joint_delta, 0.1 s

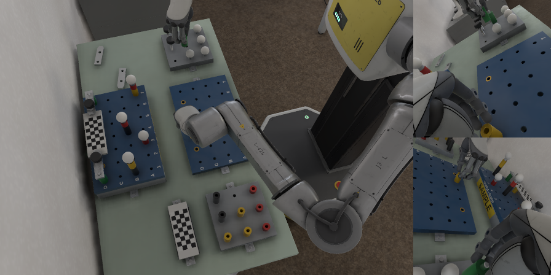R joints 34 81 -50 131 69 -44 8, 517 -279 113, 0 -1 -100, 61 79 0, 15, tips 16 34 134, 26 65 136, 6 65 135, -11 45 64. L joints 51 46 -62 114 67 -55 -2, 571 53 60, -1 0 -100, -26 96 0, 20, tips 16 -34 134, 26 -70 135, 6 -70 135, -11 -45 64. Torso joints 728. Base. Camera 656 526 946, -12 -44 -89, -96 26 0

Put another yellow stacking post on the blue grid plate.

R551419483485473441526486t500505499i499497499m500499499r500500500 L507544522538537488498511t499506500i500495500m500496500r500501505 B500500500
